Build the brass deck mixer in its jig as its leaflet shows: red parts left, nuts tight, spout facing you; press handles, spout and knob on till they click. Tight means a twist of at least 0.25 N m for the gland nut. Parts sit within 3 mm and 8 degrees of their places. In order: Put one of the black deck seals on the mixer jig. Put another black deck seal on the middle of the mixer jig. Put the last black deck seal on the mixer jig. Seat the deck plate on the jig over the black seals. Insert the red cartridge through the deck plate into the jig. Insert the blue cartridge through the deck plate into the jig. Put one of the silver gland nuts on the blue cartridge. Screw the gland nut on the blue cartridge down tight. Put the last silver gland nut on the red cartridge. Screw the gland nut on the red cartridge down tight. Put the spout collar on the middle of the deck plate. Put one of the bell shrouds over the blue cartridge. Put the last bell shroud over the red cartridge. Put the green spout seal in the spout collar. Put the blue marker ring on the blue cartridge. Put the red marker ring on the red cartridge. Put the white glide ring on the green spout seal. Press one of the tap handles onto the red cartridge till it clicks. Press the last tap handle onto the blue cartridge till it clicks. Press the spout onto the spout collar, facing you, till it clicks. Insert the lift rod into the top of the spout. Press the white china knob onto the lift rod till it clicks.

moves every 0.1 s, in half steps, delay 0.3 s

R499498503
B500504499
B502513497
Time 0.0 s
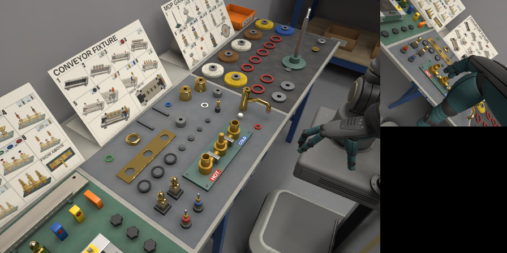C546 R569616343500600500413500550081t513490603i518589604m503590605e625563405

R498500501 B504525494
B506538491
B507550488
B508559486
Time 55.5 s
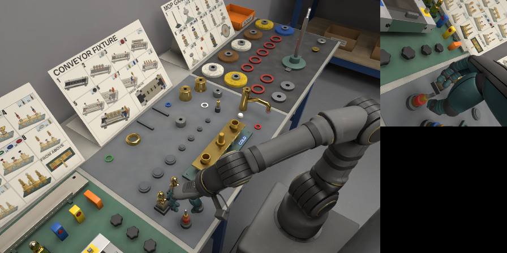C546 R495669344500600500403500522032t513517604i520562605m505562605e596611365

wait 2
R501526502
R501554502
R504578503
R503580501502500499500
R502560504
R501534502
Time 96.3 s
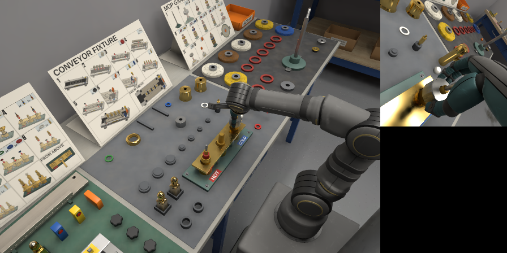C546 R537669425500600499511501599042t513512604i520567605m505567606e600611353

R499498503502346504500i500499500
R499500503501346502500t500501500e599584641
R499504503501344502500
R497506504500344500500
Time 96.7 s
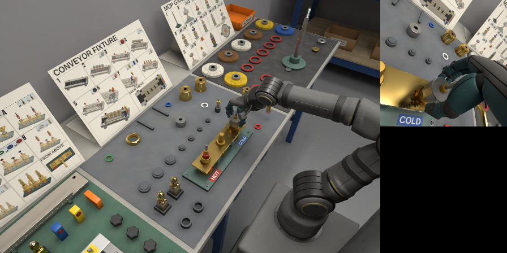C546 R537668425501600499434501575043t513511604i520567605m505567606e619619360

R497506504500344500500e497600674
R496504502500350500500t500503500i500497500m500497500
R496504502500384500500t500505500i500495500m500495500
R498502501500424500500i500495500m500495500
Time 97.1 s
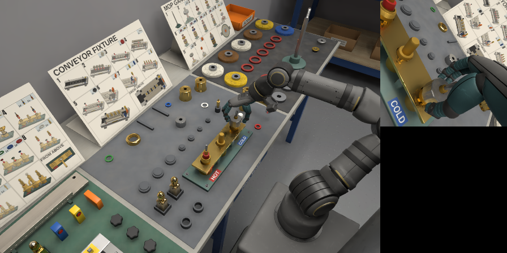C546 R538668425500600500400500502042t513512604i520566605m505567606e628634385

R498502501500462500500t499504500i500499500m500495500
R500500500t500506500i499497500m500497499
Rt501520496i499489498m500490497
Rt503532489i498483496m500484494
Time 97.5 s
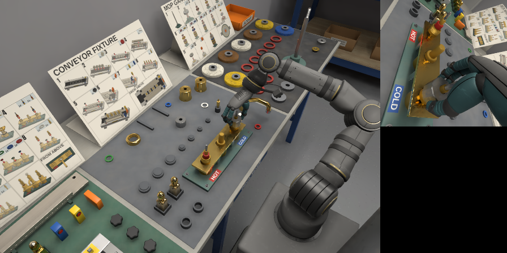C546 R537669425500600500412500452036t513515604i520563606m505563606e622642400

Rt502531489m500485494
Rt502528491i498484496m500485495
R499498498500508500500t501523493i499486497m500487496
R499498498500546500500t501519495i499488498m500489497
R500498500500592500500t500516496i499491498m500491497e542456414
R500498500500628500500t501512497i498493498m500493498
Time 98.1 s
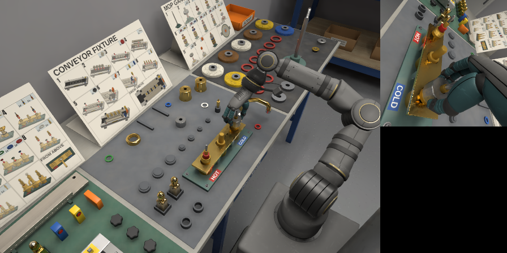C546 R537669425500600500413500450032t513517604i520562605m505562605e622642400

R500498500500646500500t502510499i499495499m500494499
R500498500501652502500t502508499m500495499e489402329
R498498501501654502500t502511498i499493499m500493498
R498500501501654502500t502512498i499492499m499491498e421410340
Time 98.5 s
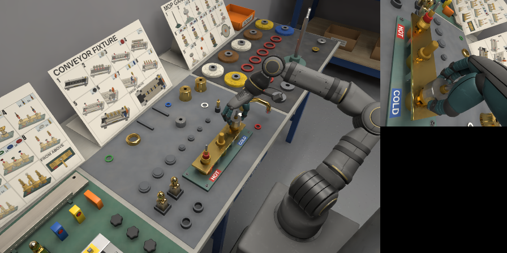C546 R537669425501600500400501494033t512516604i520562605m506563605e628633384

R498502501499654503500
R498504501499656503500t502513497m499491497
R499504503500656500500t502512497e378448442
R499504503500656500500t502511498m500492498
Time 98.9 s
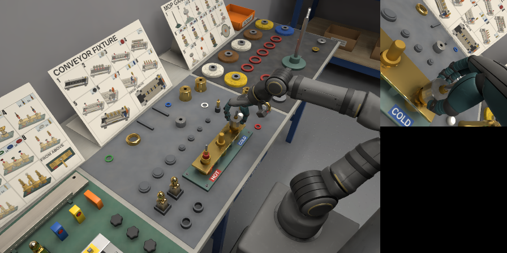C546 R537669425501600500427500569034t512517605i521563606m505563606e618619359

R499502503502656499500
R498502501502656499500t502514497i498491498m500492498
R498502501502650499500t501511498i498494499m500494498
R498502501502616499500t500504500i500498500m500498500
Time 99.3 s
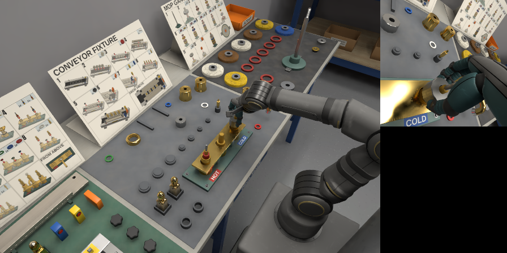C546 R537669425500600499502501600033t513516604i521562606m505562606e599611352

Rt500500499i501501500m500501500
R500502500501492497500t500499500i501502500m500502500
R500500500499426498500t501499500i500503500m500502500
R500500500500378500500t501498500i500503500m500503500
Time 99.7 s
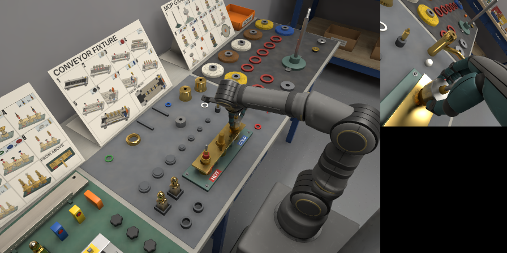C546 R537669425499600500569501572035t513515605i521562606m505562606e583609359

R500498500500356500500t501497500i500503500m500503500e622520454
R500498500502348499500
R500498500503346501500t500499500i499502500
R500498500501346502500t499500500i499501500e622544525
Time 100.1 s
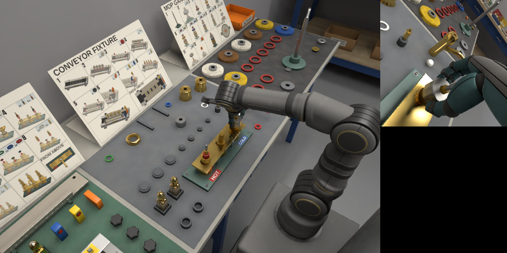C546 R537669425500600499540501591040t513513604i521565606m505565606e594610353

R499498503501346502500
R499498503501346502500e613564606
R500502504501344502500
R499502503501344502500
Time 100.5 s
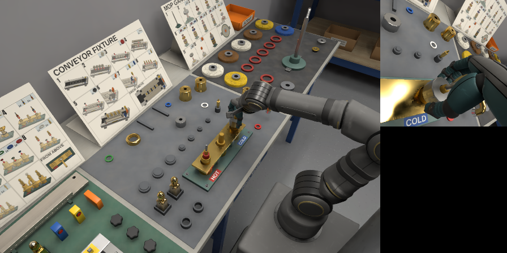C546 R537669424501600499460501592043t513511604i520567606m505567606e613616354

R497506504500344500500e539596674
R497506504500344500500
R497506504500350500500t500503500i500497500m500497500
R498504501500384500500t500505500i500495500m500494500
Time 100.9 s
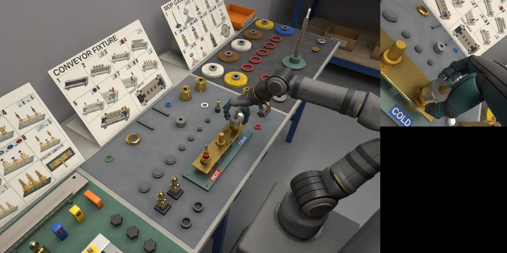C546 R537668425500600500405500533043t513511604i520567606m505567606e627629376

Rt500505500i500495500
R497500499500508500500t500505500i500495500
R500500500499576498500t500505499i499496499m500496498e531464428
R500498500500624500500t501518496i499491498m500491497
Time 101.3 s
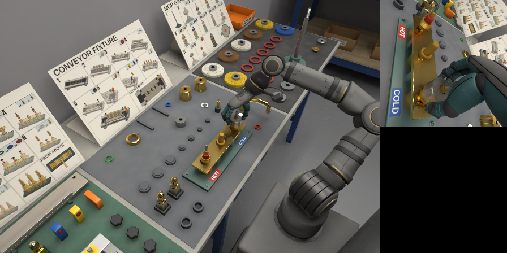C546 R537669425500600500408500460037t513514604i520564606m505564606e623639397

R500498500500646500500t503529491i498486496m500485494
R500498500501652502500i498485496e485406326
R498500501501654502500m500484495
R498500501501656502500t503524493i498486497m499485495e417416342
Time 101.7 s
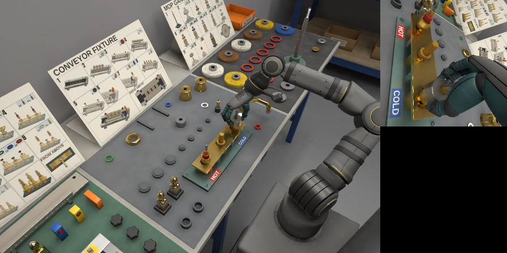C546 R537669425501600500400501493034t512516604i520562605m505563605e627632383

R498500501501656502500t503521494i498487497m499487496
R498500501500656500500t503518496i498489498m499489497
R499502503501656502500t502514497i499491498m500491497
R499502503500656500500t501512498i499492499m500492498
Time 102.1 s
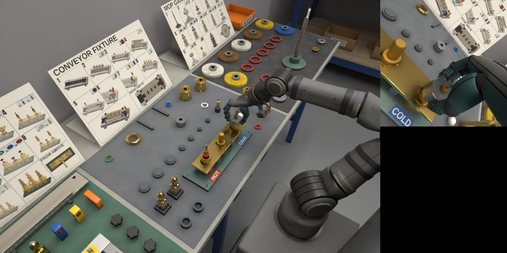C546 R537669425501600500427500569033t512517604i520562605m505563606e617618357

R499500503503656501500t501511498i499493499
R498500501502656499500t500511498m500493498
R498500501502648499500t500509499i499495499m500495499
R500500500502614499500t500503500i500498500m500498500
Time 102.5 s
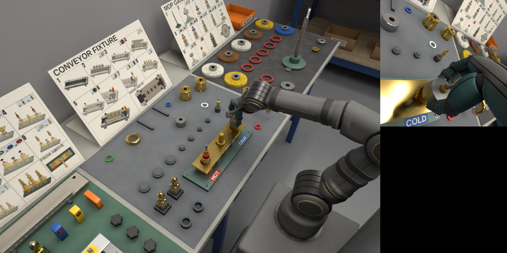C546 R537669425500600499502501600034t513516604i521562605m505562605e598611351

R500500500t501500500i500501500m500501500
R500500500502492499500t501499500i500502500m500502500
R500502500500426500500t501499500i500502500m500502500
R500500500500376500500t501498500i500503500m500503500e601510451
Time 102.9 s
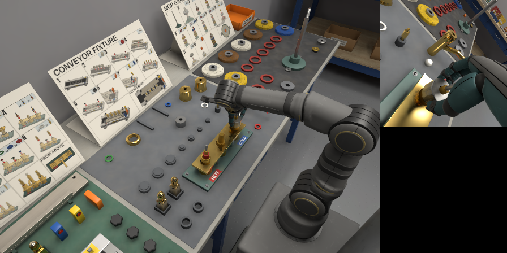C546 R537669425499600500569501572035t512515605i521562606m505563606e583609359

R500500500500354500500t500497500i500503500m500503500
R500498500500346500500
R500500500500346500500
R501498502501346502500e618540522
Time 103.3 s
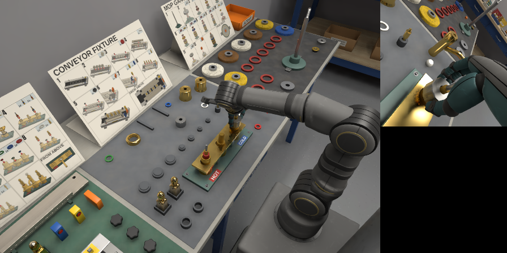C546 R537669425500600500541501591040t513513605i521565606m505565606e594610353

R499498503502346504500t499500500
R500498504502346504500
R499502503501346502500e598572635
R499502503501344502500t500501500
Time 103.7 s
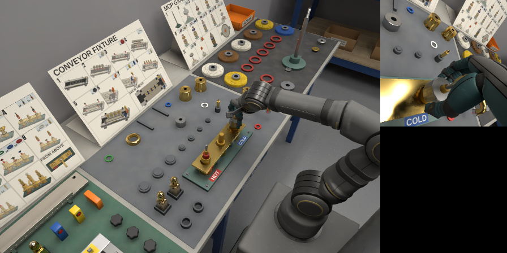C546 R537669424501600499460501592043t513511605i521567606m505567606e612616353

R499504503500344500500
R497506504500344500500e508592677
R496506502500350500500t500503500i499497500m501496500
R496506502500384500500t500505500i499495500m501494500
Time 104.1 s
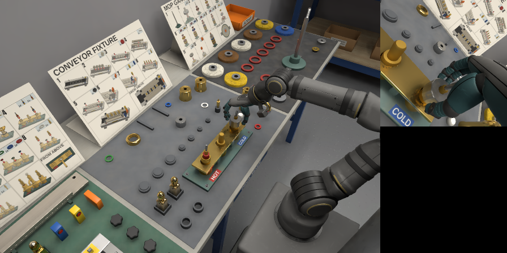C546 R537668425500600500406500533043t513512605i521567606m505567606e626627375

Ri500495500
R498500501500508500500t500502500i500498500m500498500
R500498500500576500500t501513498i500494499m499493498
R500498500500624500500t502526492i499488497m499487495e531434368
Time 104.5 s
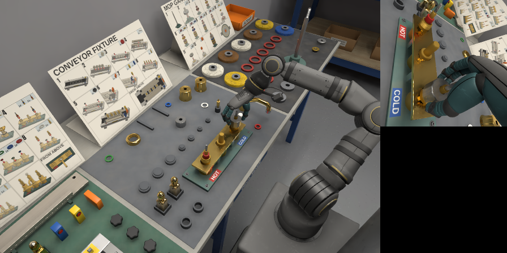C546 R537669425500600500408500460037t513514605i520564606m506564606e623638396

R500500500500646500500t503532489i498484496m499484494
R498500501500654500500t503526492i498487497m500486495
R498500501501656502500t503525493i498486497m500486495e446412327
R498500501501654502500t503521494i498488497m500488496
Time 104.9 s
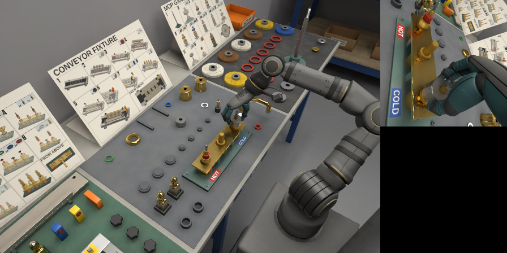C546 R537669425500600500400500493033t512517604i521562605m505563605e626630381

R498502501501654502500t503517496i499490498m500490497
R498502501500654500500t502513497i499492499m500492498e388448407
R498502501500656500500t502510498i499493499m500493498
R498502501501656502500t501508498i498494499m500494498
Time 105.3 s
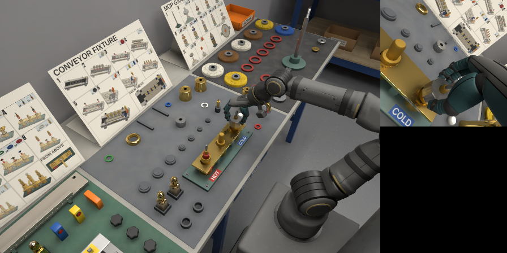C546 R537669425500600500428500569033t512517605i520562605m505563605e616617356

R499502503503656501500t501508499
R499502503502656499500t501511498i499493499m500493498
R498500501502648499500t501510498i499494499m500494499
R498500501502616499500t500504500i500498500m500498500
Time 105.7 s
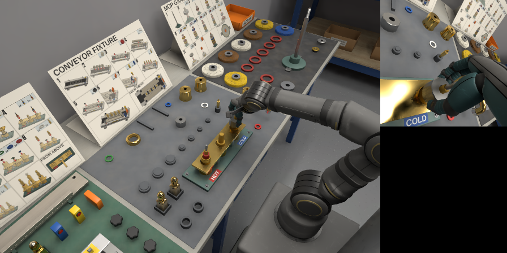C546 R537669425500600499502501600034t513516604i520563605m505563605e597611350

R500500500502576499500t501500500i500501500m500501500
R500500500t501499500i500502500m500502500
Rt501499500i500503500m500502500
Rt501498500i500503500m500503500
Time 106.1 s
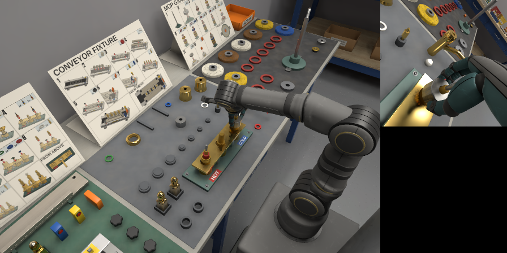C546 R537669425499600500569500572035t512515605i520562606m505563606e583609359

Rt500497500i500503500m500503500
Rt500498500
hold
R499500503500492500500
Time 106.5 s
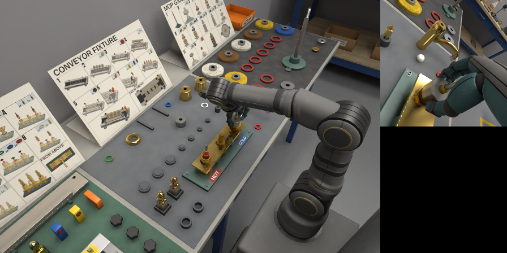C546 R537669425500600500577500564040t513513605i520566606m505565606e581609360

R499500503500454500500
R501500502500410500500
R500500500500372500500
R502498499500354500500e615518444
